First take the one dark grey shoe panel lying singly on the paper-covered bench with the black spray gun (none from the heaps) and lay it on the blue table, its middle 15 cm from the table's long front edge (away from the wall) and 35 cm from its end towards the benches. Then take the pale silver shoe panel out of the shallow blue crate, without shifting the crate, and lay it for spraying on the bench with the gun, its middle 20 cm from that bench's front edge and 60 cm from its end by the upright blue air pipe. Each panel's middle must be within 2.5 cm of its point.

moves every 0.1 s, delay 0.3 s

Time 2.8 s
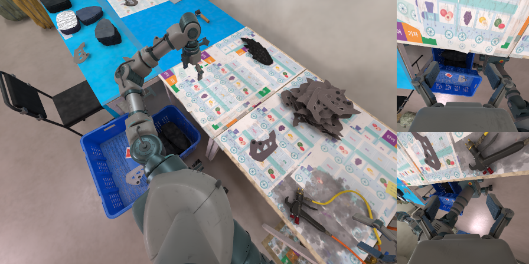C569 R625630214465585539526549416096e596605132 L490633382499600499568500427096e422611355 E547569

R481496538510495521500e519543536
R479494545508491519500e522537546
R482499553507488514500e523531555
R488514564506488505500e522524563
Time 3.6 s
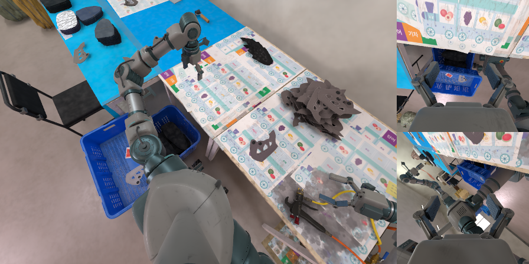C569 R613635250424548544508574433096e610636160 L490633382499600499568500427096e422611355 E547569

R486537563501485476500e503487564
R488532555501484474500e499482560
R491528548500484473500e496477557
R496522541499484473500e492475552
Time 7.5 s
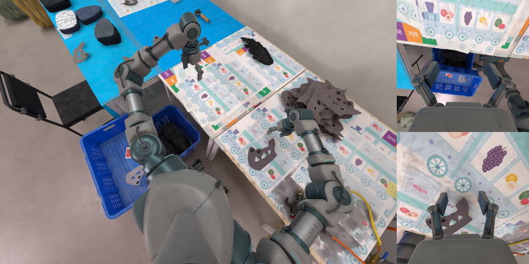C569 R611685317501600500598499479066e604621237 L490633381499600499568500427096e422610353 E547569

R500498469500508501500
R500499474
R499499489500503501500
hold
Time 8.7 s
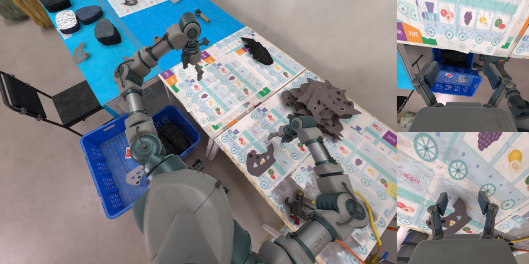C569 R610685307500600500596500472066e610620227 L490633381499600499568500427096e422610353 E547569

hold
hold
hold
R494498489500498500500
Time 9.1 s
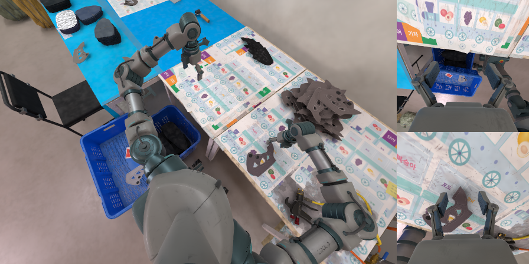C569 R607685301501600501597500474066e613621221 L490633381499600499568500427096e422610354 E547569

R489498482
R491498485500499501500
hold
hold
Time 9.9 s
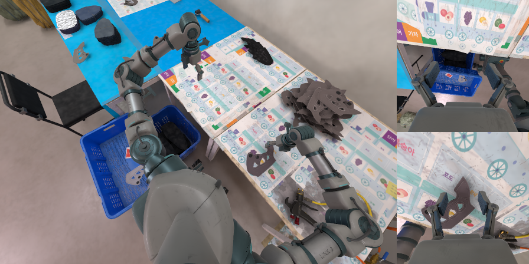C569 R604685296500600500597500476066e614621217 L490633381499600499568500427096e422610354 E547569

R499503500
R499504500500499500500
R499504499e498500505
R500505499
R500504499
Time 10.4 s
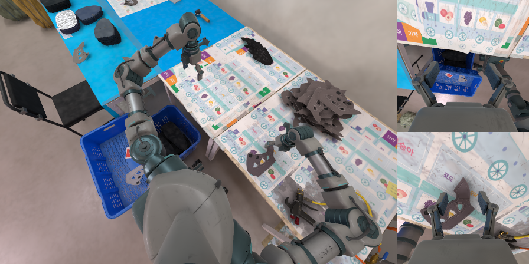C569 R604686297500600500597500477066e614621217 L490633381499600499568500427096e422610354 E547569

R500505499
R500504499
R500504499
R500504498
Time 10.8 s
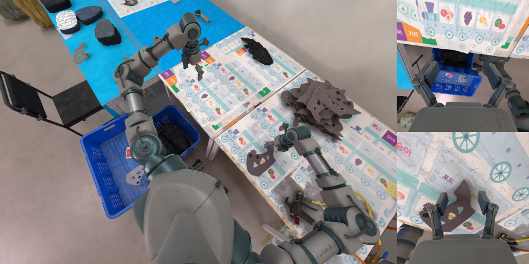C569 R604689297500600500597500477066e614622218 L490633381499600499568500427096e422611354 E547569

R500505498
R500505499
R499504499
R500498499
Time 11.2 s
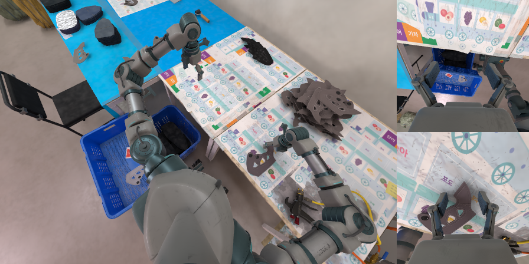C569 R604691297500600500597500477066e614623218 L490633381499600499568500427096e422611354 E547569

R500498499
hold
hold
hold
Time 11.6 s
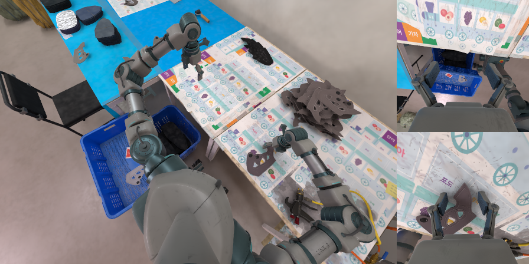C569 R604693297500600500597500477066e614624218 L490633381499600499568500427096e422611354 E547569

hold
R500499499500500500460
R499499499500499500460
R500499499500499499460
R501501498500500499460
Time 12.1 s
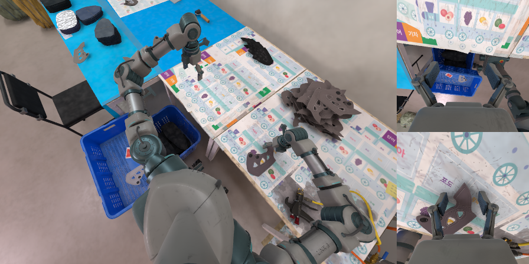C569 R604692297500600500597500477066e614624218 L490633381499600499568500427096e422611354 E547569

R502503498500501499490
R502503498500501499490
R502503498499500499490
hold
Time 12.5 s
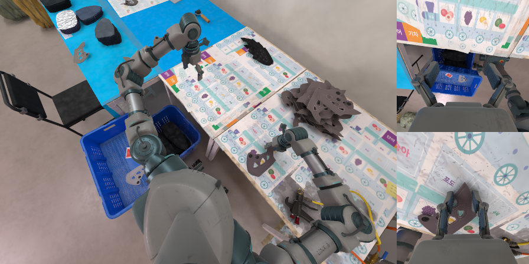C569 R604691297500600500598500478039e614624218 L491633381499600499568500427096e423611354 E547569

hold
R502503498500500499500
hold
hold
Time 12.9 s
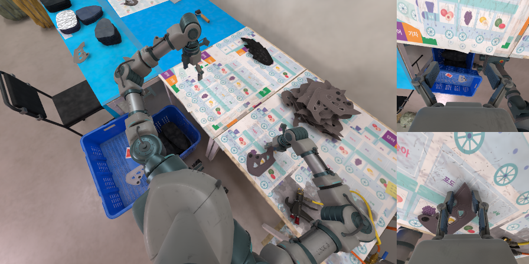C569 R604691298500600500597500478039e614624219 L491633381499600499568500427096e423611354 E547569

R502489497
R502474496500502499500
R501459494500508500500
R501453489500516500500
R502452483500523500500e505477488
R503455478500528501500e505477485
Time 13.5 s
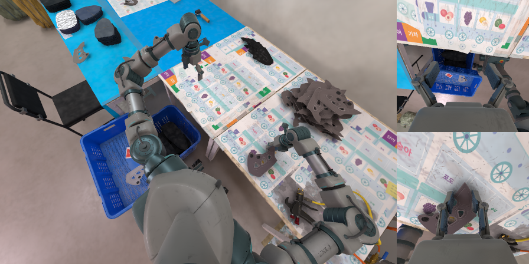C569 R604687297501600500597499477039e614621217 L491633381499600499568500427096e422610353 E547569

R505459472499530501500
R505461467499530501500
R505467466499530500500
R505472469499529500500
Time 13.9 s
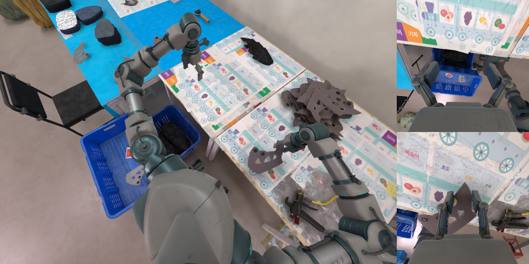C569 R605668291501600500585500448039e617612211 L491633381499600499568500427096e422611354 E547569

R504479475500526501500
R503485481500521501500
R502492490499512500500
R500496496
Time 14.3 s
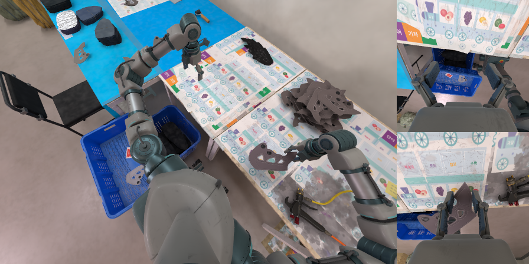C569 R607654278501600500555499417039e619606199 L491633381499600499568500427096e422611354 E547569

hold
hold
E502500
E517496
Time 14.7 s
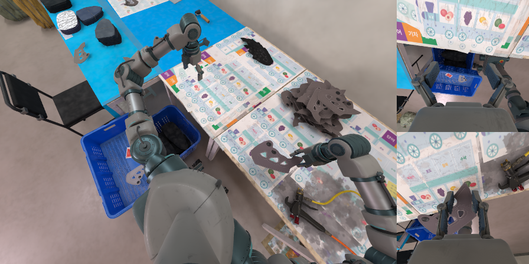C569 R608650273500600499538499407039e619605195 L491633382499600499568500427096e422611354 E547569

E544490
E578481
E609474
E631469
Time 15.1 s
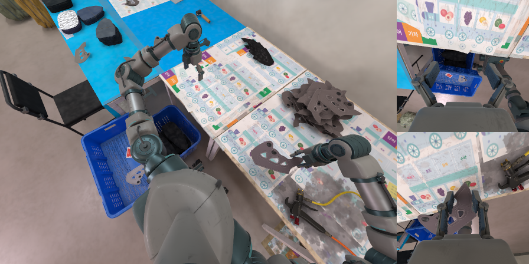C569 R608650272500600499536499407039e619605193 L493634382499600499567500426096e424611355 E547569

E640467
E636468
E617473
E585480
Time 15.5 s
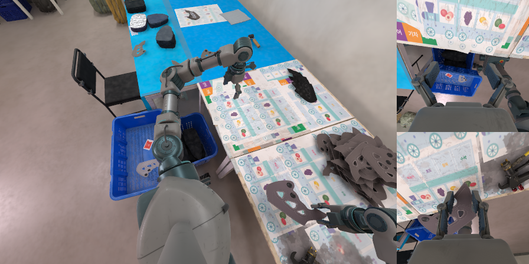C563 R614652224500600499497499400039e592607147 L550635370499600499533500406096e476612372 E570563

E549488
hold
hold
hold
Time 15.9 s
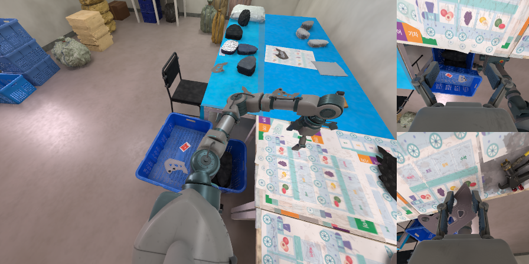C556 R593654164499600499447499415039e536609109 L612637322499600500481500402096e549614362 E600556

hold
hold
hold
B499500501
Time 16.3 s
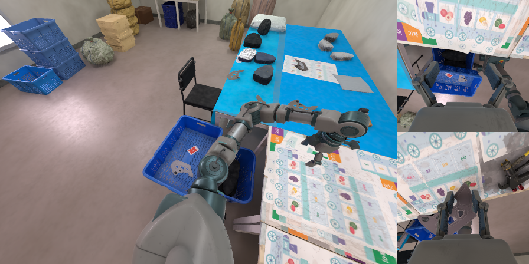C555 R587654156499600499441499419039e526609106 L618638313499600500473500404096e559615357 E605555

B495499504
B487498510
B478497516
B470496522
B462494529
B455493534
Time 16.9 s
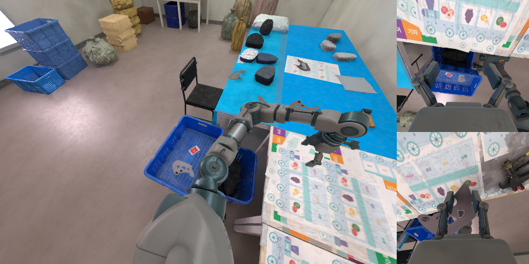C555 R586655156499600499441498419039e525609106 L618638313498600500474500404096e558615357 E605555

B449492539
B443491543
B438490547
B434489550
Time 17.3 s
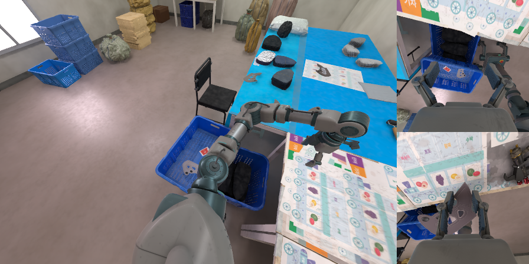C555 R587654156499600499441498419039e525609105 L618638313499600500474500404096e558615357 E605555

B432488552
B430488553
B430488554
B429488554
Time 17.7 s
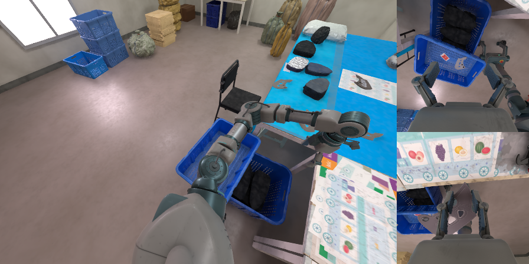C555 R587654156499600499441498419039e525609105 L618638312499600500474500404096e559615356 E605555

B430488553
B433488551
B436489549
B441490545
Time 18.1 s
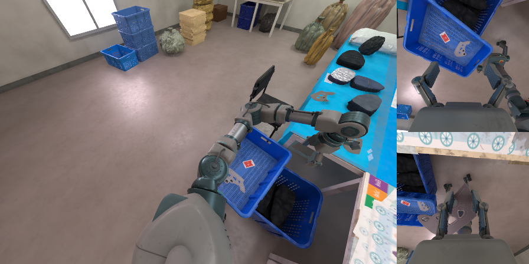C555 R587654156499600499441498419039e525609105 L618638312499600500474500404096e559615356 E605555

B447491541
B452492537
B458494531
B466495525
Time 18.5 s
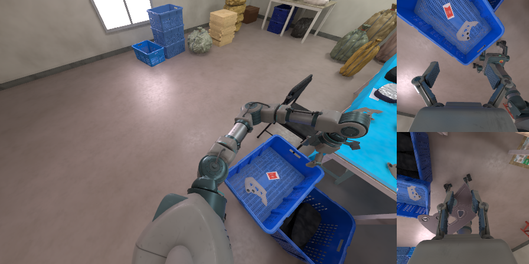C555 R587654156499600499441499419039e527609105 L619637312499600500473500404096e560615356 E605555

B475497520
B483498514
B491499507
B497502505
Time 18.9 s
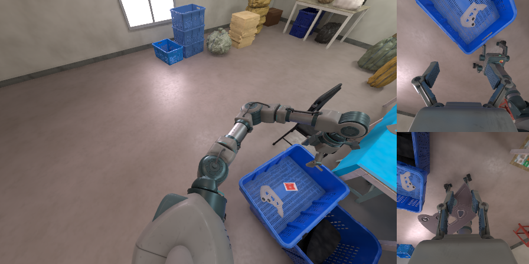C555 R587654156499600499441499419039e526609106 L619637312499600500473500404096e558615357 E605555

B500509510
B501519520
B500529532
B499539542
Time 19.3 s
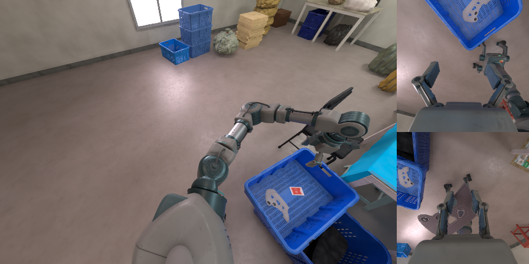C555 R587655156499600499441499419039e527609106 L619637313499600500473500404096e560615357 E605555

B498547551
R500497505 B497554560
B496559567
B496563572
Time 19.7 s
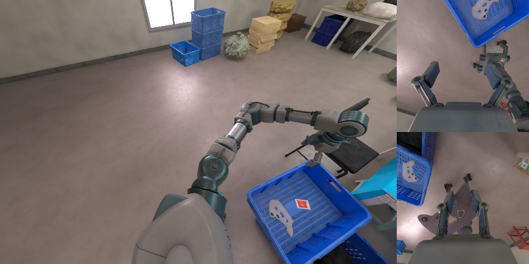C554 R588655159499600500441499419039e528609110 L619637315499600501473501404096e560615361 E605555

B495566576
B495569579
B495570579
B495569579
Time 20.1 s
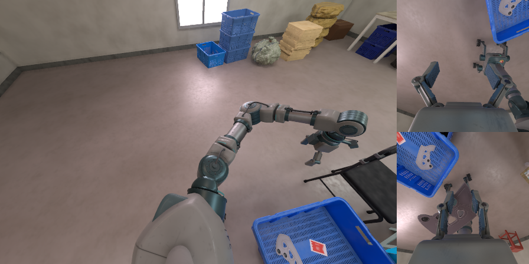C555 R587655158499600499441499419039e527609108 L618638314499600500474500404096e559615359 E605555

B495567576
B495563571
B496559567
B497552559
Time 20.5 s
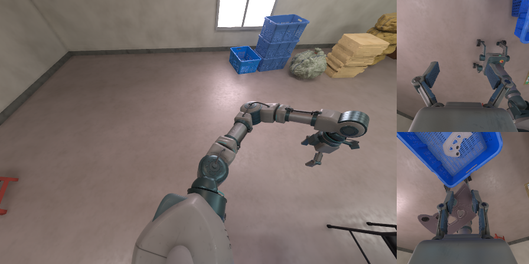C555 R587655157499600499441499419039e526609106 L618638313499600500474500404096e558615358 E605555

B498545551
B498536542
B499527532
B499518521
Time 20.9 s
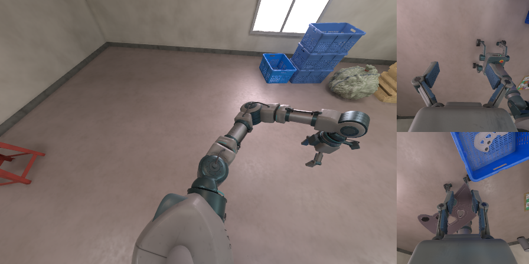C555 R587654155499600498441498419039e525609103 L618638312499600499474499404096e558615355 E605555

B500509510
hold
hold
hold
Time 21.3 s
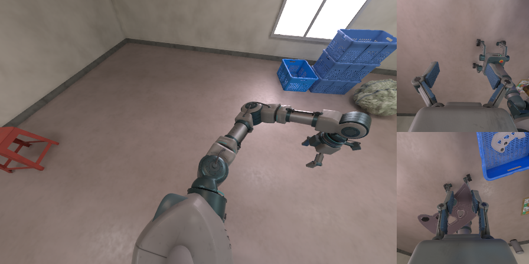C555 R586654154499600498441498419039e524609102 L618638310499600500474499404096e559614353 E605555

hold
R499498503500500500500
R500498503
hold
